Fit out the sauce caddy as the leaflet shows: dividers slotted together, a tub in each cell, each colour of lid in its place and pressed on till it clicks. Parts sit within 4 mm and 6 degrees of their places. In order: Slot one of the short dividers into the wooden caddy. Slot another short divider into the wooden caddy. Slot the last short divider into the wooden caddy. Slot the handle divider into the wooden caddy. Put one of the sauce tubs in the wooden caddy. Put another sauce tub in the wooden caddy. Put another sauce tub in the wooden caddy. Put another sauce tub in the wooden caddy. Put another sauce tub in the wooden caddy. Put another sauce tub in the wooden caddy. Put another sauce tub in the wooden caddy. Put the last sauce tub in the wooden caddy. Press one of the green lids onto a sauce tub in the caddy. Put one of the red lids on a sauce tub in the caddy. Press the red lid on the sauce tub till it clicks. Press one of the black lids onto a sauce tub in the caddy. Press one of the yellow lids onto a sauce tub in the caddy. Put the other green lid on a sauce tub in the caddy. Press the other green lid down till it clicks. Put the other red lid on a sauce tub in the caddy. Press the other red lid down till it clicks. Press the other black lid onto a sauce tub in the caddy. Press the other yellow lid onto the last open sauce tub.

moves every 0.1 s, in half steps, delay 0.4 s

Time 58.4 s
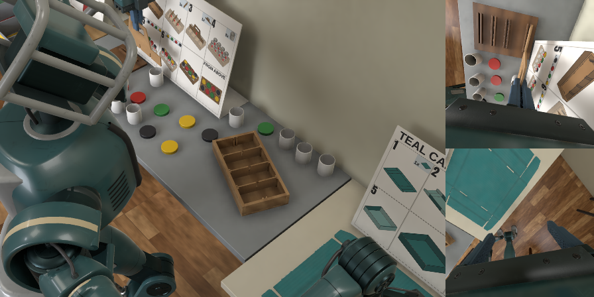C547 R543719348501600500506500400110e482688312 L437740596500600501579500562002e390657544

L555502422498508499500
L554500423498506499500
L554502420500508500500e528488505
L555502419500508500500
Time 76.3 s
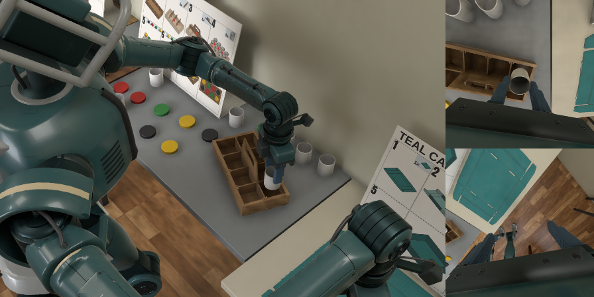C547 R543699348501600500506500400110e482668312 L528760470500600500531500405041e476711525

L498508496
L498510496
L499512497
L498512499502500501500
L500512500
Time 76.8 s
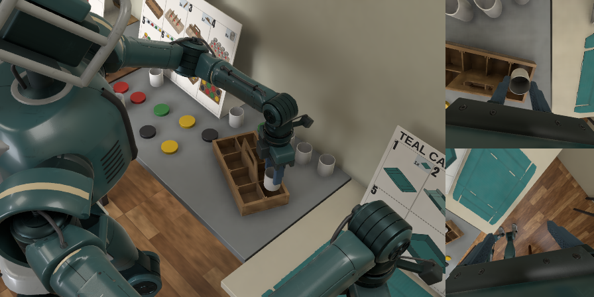C547 R543699348501600500506500400110e482668312 L527760469500600500531500405041e476711525

L500510500
L500510500
L500510500
L500512500
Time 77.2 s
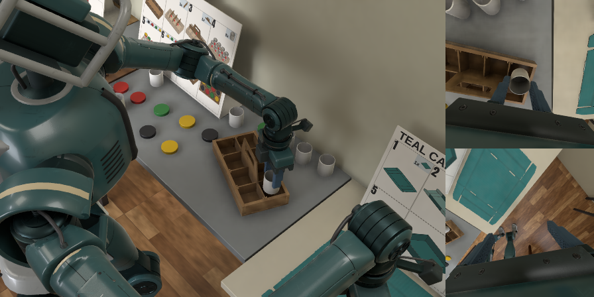C547 R543699348501600500506500400110e482668312 L527763469500600500531500405041e476712524

L500512500
L500510500
L500510500
L500512500
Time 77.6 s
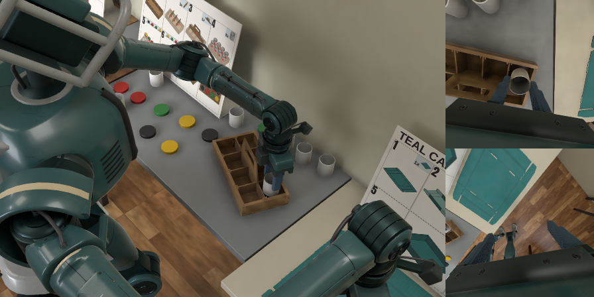C547 R543699348501600500506500400110e482668312 L527765469499600500531501405041e476713523

L500512500
L500512500
L500510500
L500510500
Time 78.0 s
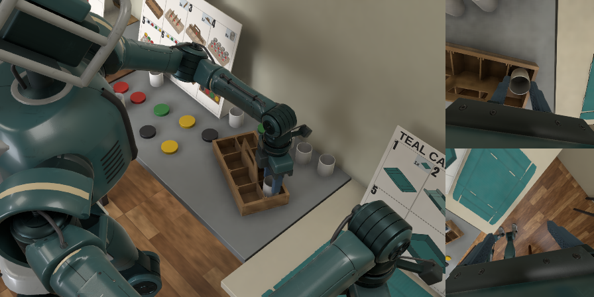C547 R543699348501600500506500400110e482668312 L527768469499600500531500405041e475714523

L500512500
L500510500
L500500500
hold
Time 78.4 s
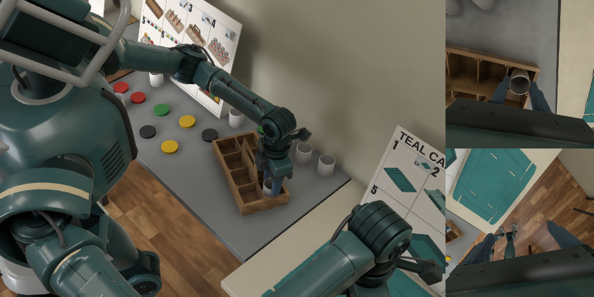C547 R543699348501600500506500400110e482668312 L527770469499600500531500405041e475715523

hold
hold
hold
hold
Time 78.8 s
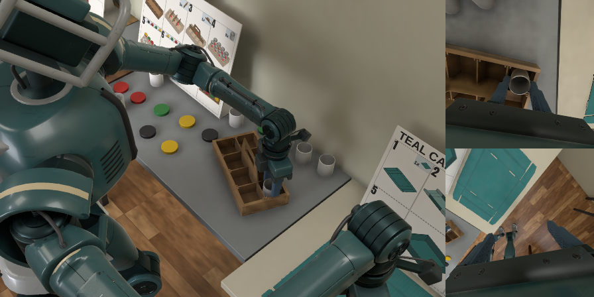C547 R543699348501600500506500400110e482668312 L527771469500600500531501405041e475715523

L500500500500500500514
L500500500500500500506
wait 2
L500498500
L500488500
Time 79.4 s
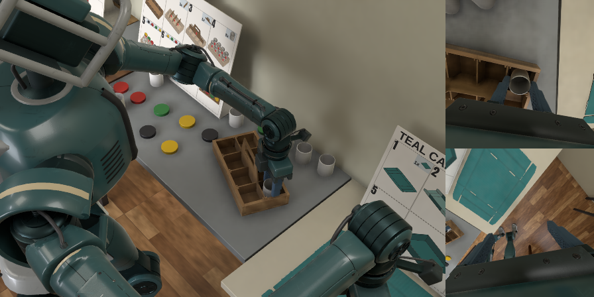C547 R543699348501600500506500400110e482668312 L527771469500600500531500405046e475715523

L500476500
L500464500
L500454500
L502446501
L496440509500500500513
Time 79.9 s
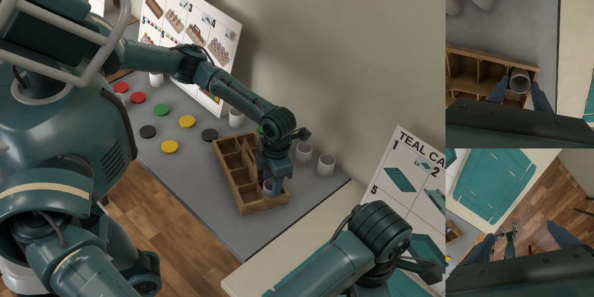C547 R543699348501600500506500400110e482668312 L527769469499600500531500405047e475715523

L486444532
L475456555
L467476574
L461496582
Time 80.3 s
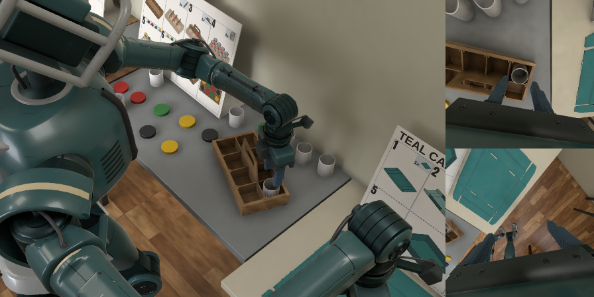C547 R543699348501600500506500400110e482668312 L527758469500600500531500405047e476712524

L460504584
L457504585
L452506578e431468560
L444508576
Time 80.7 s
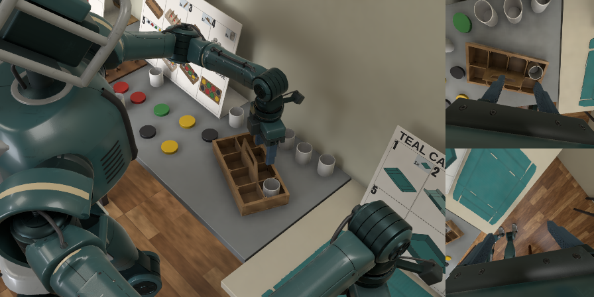C547 R543699348501600500506500400110e482668312 L521751482500600500531500405060e471708534

L439508570
L434510569
L431512562
L428512560
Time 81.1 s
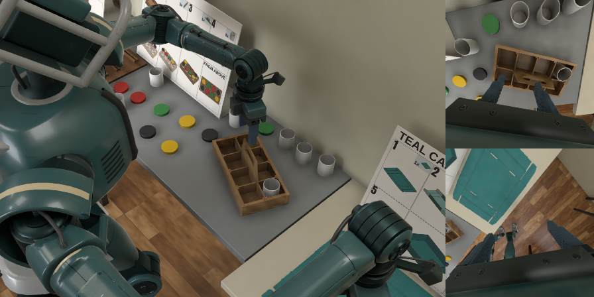C547 R543699348501600500506500400110e482668312 L511752500500600500531500405060e456703547

L426510556
L424510555
L424510552
L422510551
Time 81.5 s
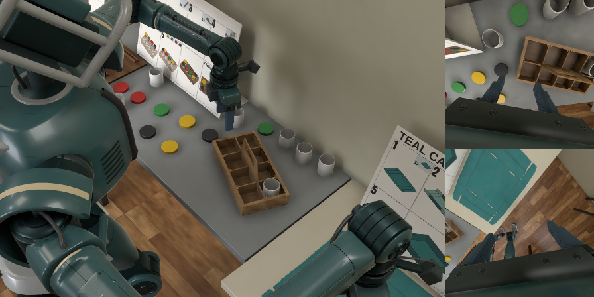C547 R543699348501600500506500400110e482668312 L496754514500600500531500405060e438693557

L421510553
L420510550
L418508546
L418508543
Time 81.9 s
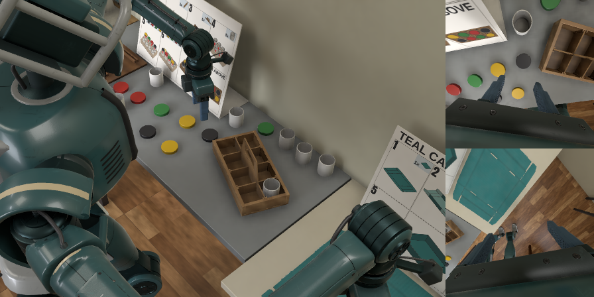C547 R543699348501600500506500400110e482668312 L480756526500600500531500405060e421676561

L415508539e462436474
L415506537
L413506536
L412506534500500500500
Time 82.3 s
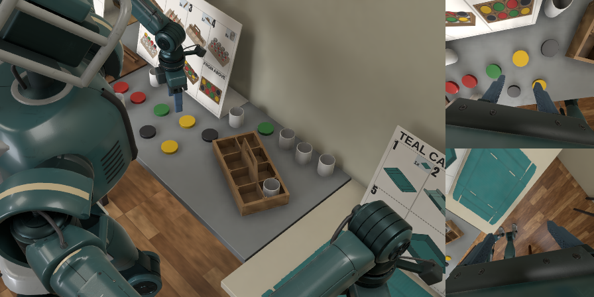C547 R543699348501600500506500400110e482668312 L462758536500600500531500405060e410657558

L418506532
L422506530
L429504527
L438504524e494484491
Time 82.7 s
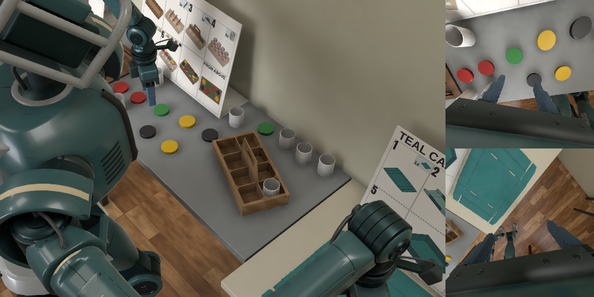C547 R543699348501600500506500400110e482669312 L443760544500600500531500405060e404643552

L452508521
L463512519
L475516512
L487516505
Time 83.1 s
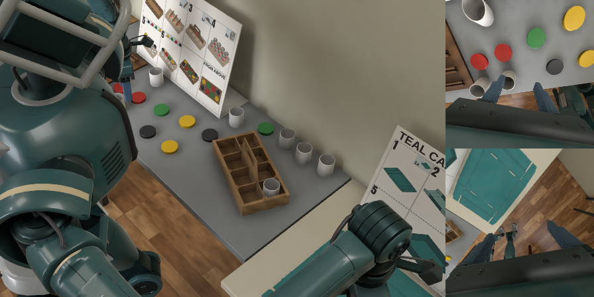C547 R543699348501600500506500400110e482669312 L428761549500600500531500405060e402636548

L495508504
L499502502
hold
hold
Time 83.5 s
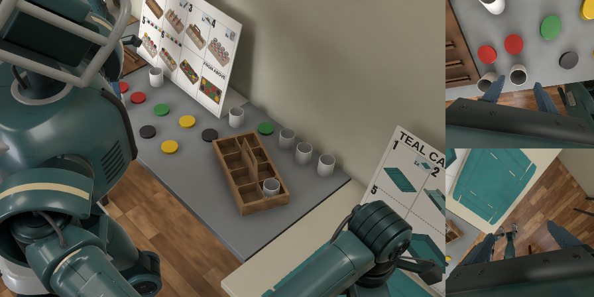C547 R543699348501600500506500400110e482668312 L419764553500600500531500405060e402636548

L502504501
L503510502
L503516502
L502520501
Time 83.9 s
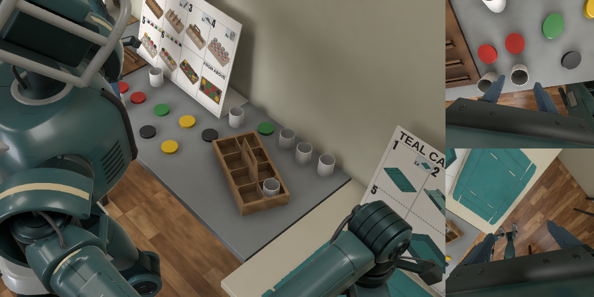C547 R543699348501600500506500400110e482668312 L419764553500600500531500405060e402637549

L502522501
L500522500
L500520500
L500514500
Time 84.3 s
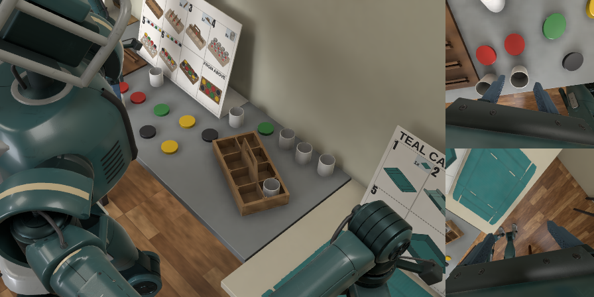C547 R543699348501600500506500400110e482668312 L420766554500600500531500405060e402639550

L499506502
L500502500
hold
hold
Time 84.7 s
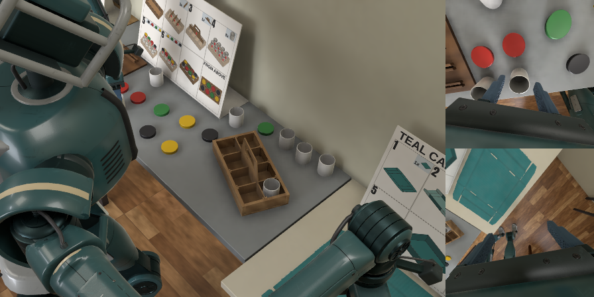C547 R543699348501600500506500400110e482668312 L420772554500600500531500405060e402644552

L500500500500500500477
hold
hold
hold
hold
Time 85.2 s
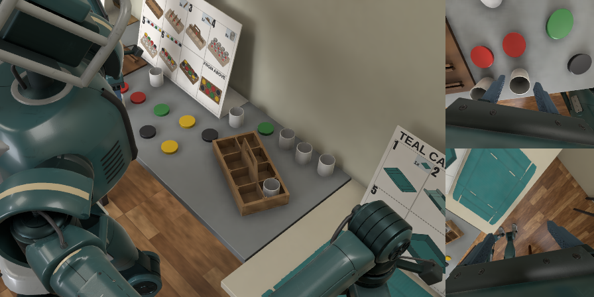C547 R543699348501600500506500400110e482668312 L420772554500600500531500405060e402645552

hold
L500490500
L500476500
L500464500
L503456499
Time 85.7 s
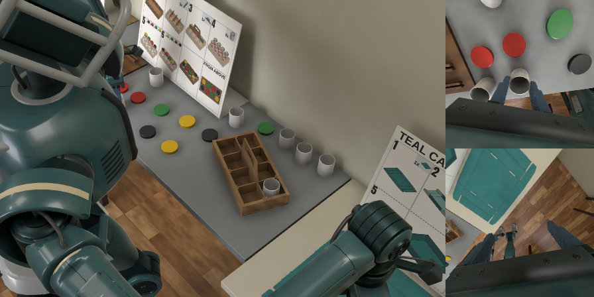C547 R543699348501600500506500400110e482668312 L420772554500600500531500405040e402645552

L507444497e496450471
L517440492
L544454481
L569474469
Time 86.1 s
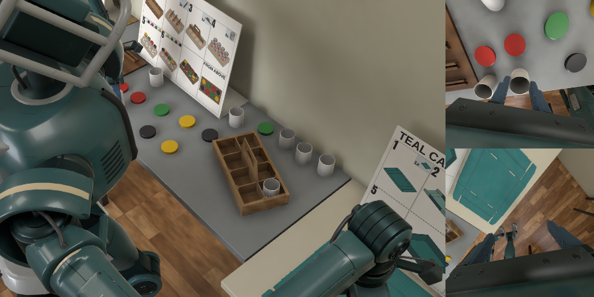C547 R543699348501600500506500400110e482668312 L420767554500600500531500405040e402640550

L582486464
L588492463
L588492463
L585492463
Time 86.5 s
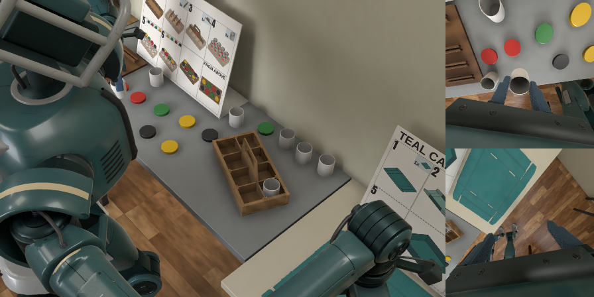C547 R543699348501600500506500400110e482668312 L423757553500600500531500405040e402630545

L587494464
L586494466
L586492466
L587490464
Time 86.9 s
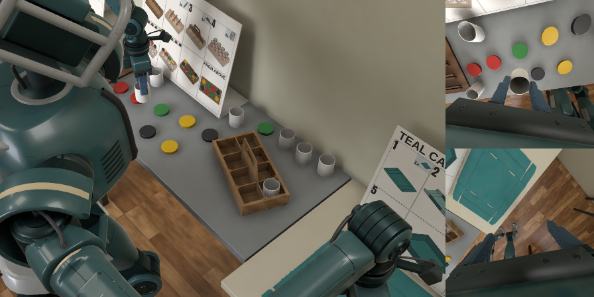C547 R543699348501600500506500400110e482668312 L443753544500600500531500405040e406634548

L588490466
L589488468
L589486468
L587486467
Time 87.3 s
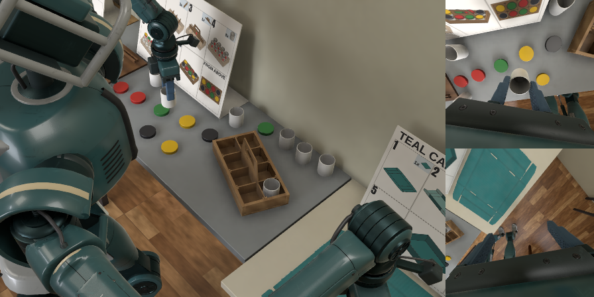C547 R543699348501600500506500400110e482668312 L462752537500600500531500405040e411645555

L589484468
L589484471
L587484467e584606468
L582486461
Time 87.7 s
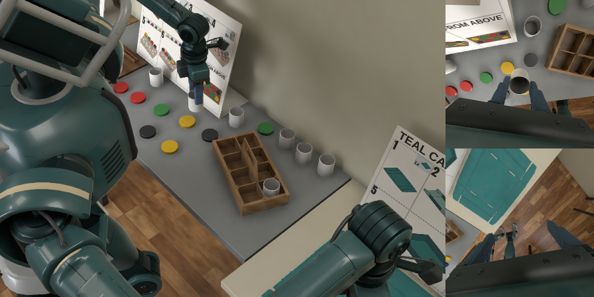C547 R543699348501600500506500400110e482668312 L479749530500600500531500405040e419666561

L572486447
L562488433
L550490423e577520460
L540492416e572500464
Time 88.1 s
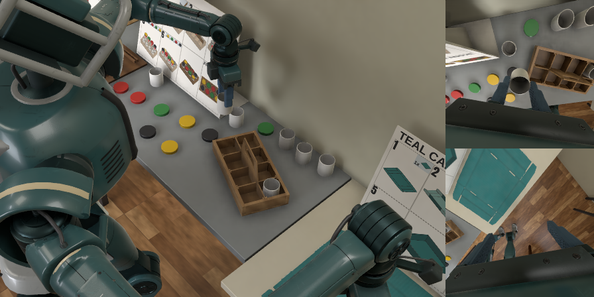C547 R543699348501600500506500400110e482668312 L501745523500600500532500405040e434695557

L533494411e568496464
L527498410e563492463
L524506410
L522516418
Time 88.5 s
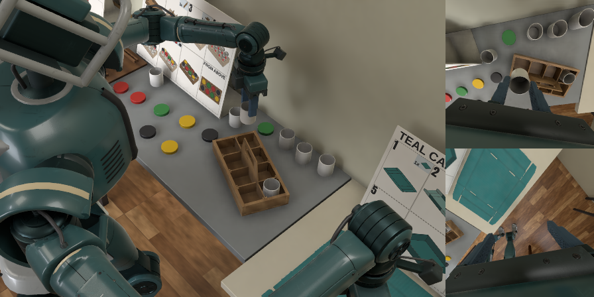C547 R543699348501600500506500400110e482668312 L515743509500600500531500405040e452705548

L513540448
L507558478
L501562496
L499552502
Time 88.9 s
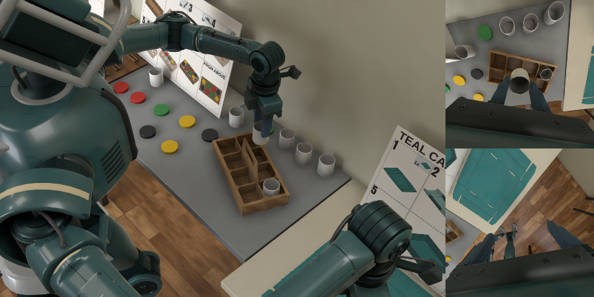C547 R543699348501600500506500400110e482668312 L521742490500600501531501405040e467704539

L499538502
L499528502
L497516501
hold
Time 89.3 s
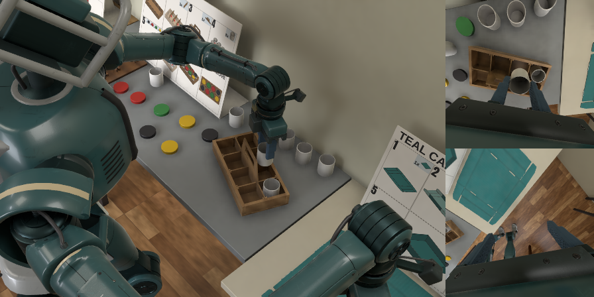C547 R543699348501600500506500400110e482668312 L523751483500600500531500405040e469709534

hold
hold
hold
L500500500
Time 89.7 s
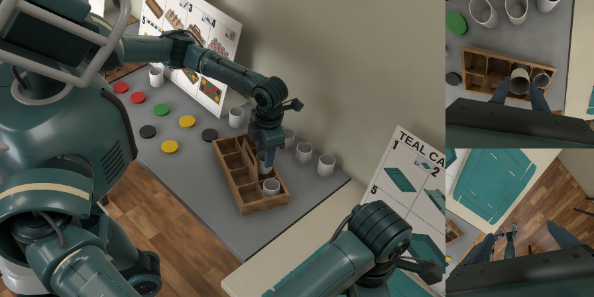C547 R543699348501600500506500400110e482668312 L523759483500600500531500405040e468712533

L500504500
L500508500
L501510498e502496501
L501510498
L502510501
L500512500
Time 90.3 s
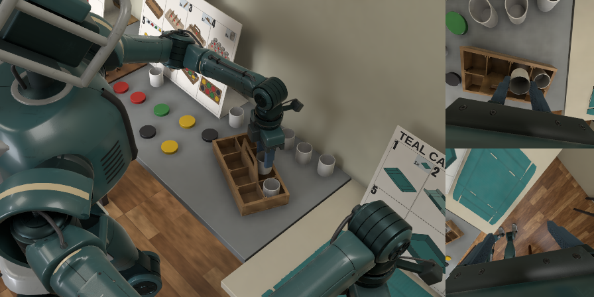C547 R543699348501600500506500400110e482668312 L523760483500600500531500405040e468712534

L500512500
L500510500
L500510500
L499510502
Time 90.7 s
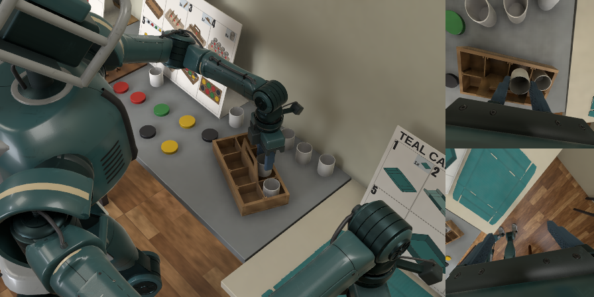C547 R543699348501600500506500400110e482668312 L523762483500600500531500405040e468712533

L499510502
L500510500
L498512499
L498510499
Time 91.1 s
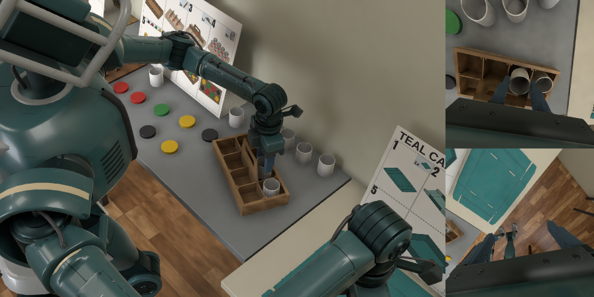C547 R543699348501600500506500400110e482668312 L523765483500600500531500405040e467712533

L500510500
L500510500
L500510500
L500510500
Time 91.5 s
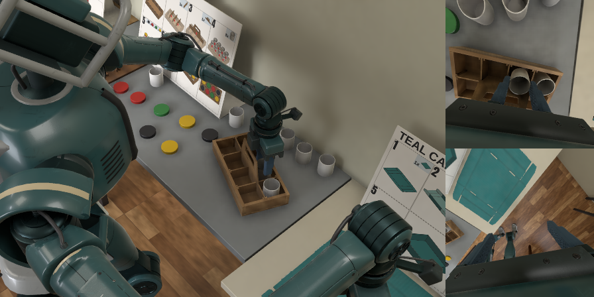C547 R543699348501600500506500400110e482668312 L523767483500600500531500405040e467713533

L500510500
L500510500
L500510500
hold
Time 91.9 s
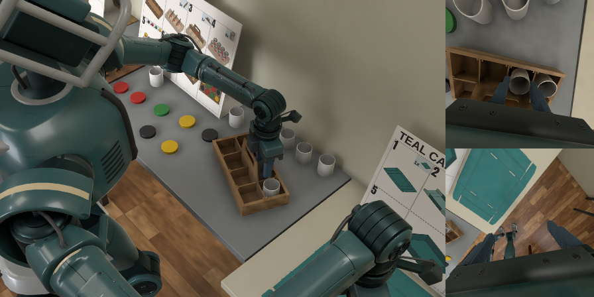C547 R543699348501600500506500400110e482668312 L523769483500600500531500405040e466714533

L500500500
hold
hold
hold
hold
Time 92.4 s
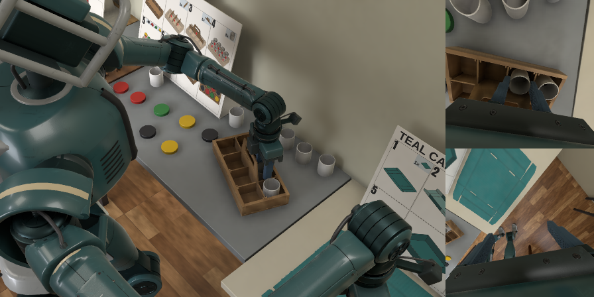C547 R543699348501600500506500400110e482668312 L523771483500600500531500405040e466715532

hold
L500500500500500500514
L500500500500500500507
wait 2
L500498500
L500488500
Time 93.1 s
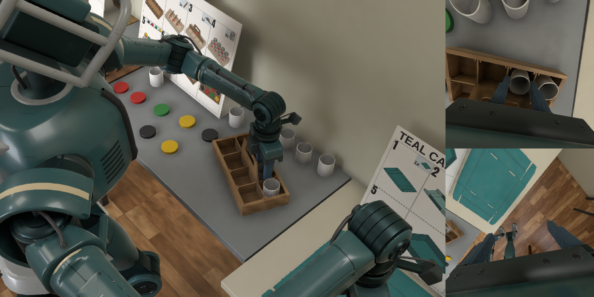C547 R543699348501600500506500400110e482668312 L523771483500600500531500405043e466715532

L500476500
L500466500
L500456500
L500446500
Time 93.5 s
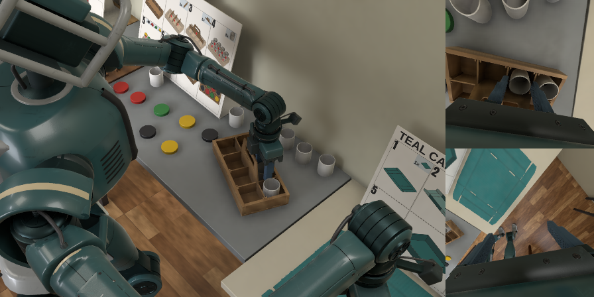C547 R543699348501600500506500400110e482668312 L523771483500600500531500405047e466715532

L498438503
L493432514
L486440532500500500513
L474468557
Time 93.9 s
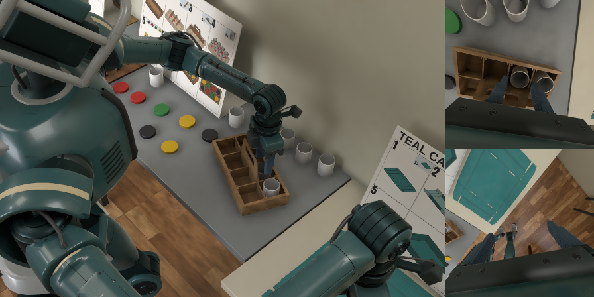C547 R543699348501600500506500400110e482668312 L523763483500600500531500405047e467712533

L461494575
L455506581
L449510579
L444512573
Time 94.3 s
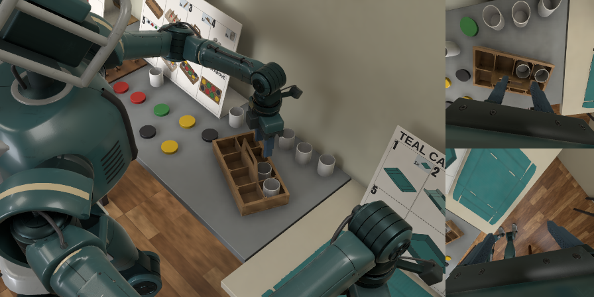C547 R543699347501600500506500400110e482668312 L521750486501600500531500405047e467708537

L437512571
L432512568
L429512563
L426512559
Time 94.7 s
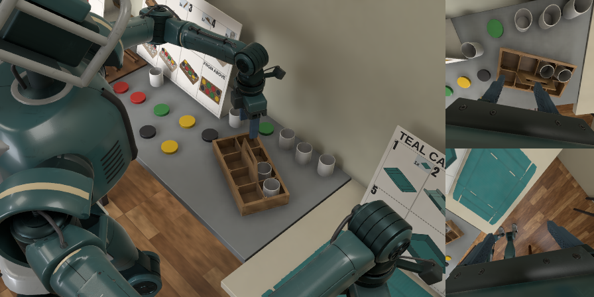C547 R543699348501600500506500400110e482668312 L512750503501600500531500405060e452702549

L426512556
L423514554
L422514551
L420512550
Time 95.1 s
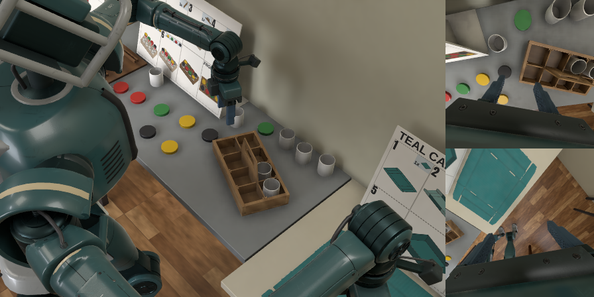C547 R543699348501600500506500400110e482668312 L497752518501600500531500405060e434691558

L419508549e448414487
L416508549
L414508548
L413508547
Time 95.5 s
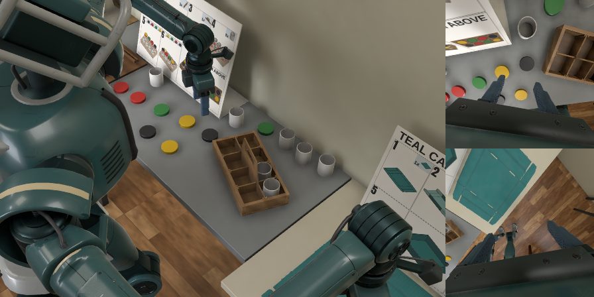C547 R543699348501600500506500400110e482668312 L480755529501600500531500405060e419671561

L414506546
L417506545
L418506543
L413504543
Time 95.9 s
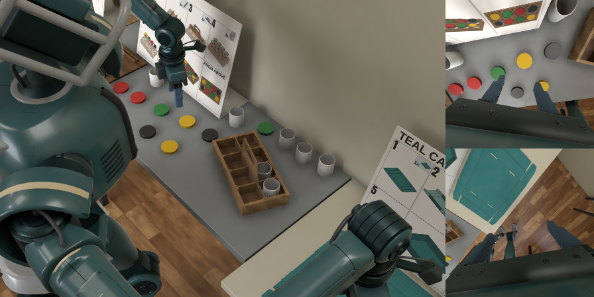C547 R543699348501600500506500400110e482668312 L464757539501600500531500405060e409652557

L413504543
L414504541e476482482
L415506539
L421504538
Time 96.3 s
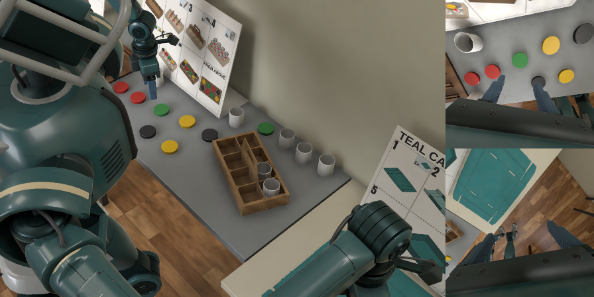C547 R543699348501600500506500400110e482668312 L443759549501600500531500405060e403641551

L427504537
L432504533
L443504527
L454508522
